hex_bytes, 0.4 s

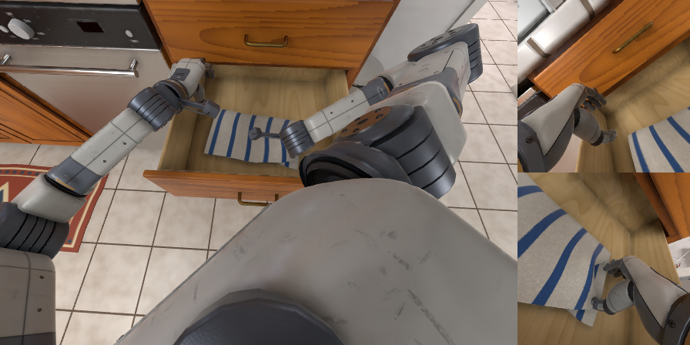R 119 528 299, 14 99 -7, 25 3 97, 65, tips 19 20 125, 21 100 125, 4 100 125, -13 100 122, -28 99 105. L -140 391 411, 12 87 47, -14 48 -86, 55, tips 15 -12 124, 21 -82 126, 4 -81 125, -12 -82 121, -28 -84 109. Camera 1087, 0 93 38, 100 0 0

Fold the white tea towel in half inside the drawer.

81280383F7FE8098375248008008008008008008008008008008008008008008008008008008008008006E8800800800800800800800800800800800800800800800
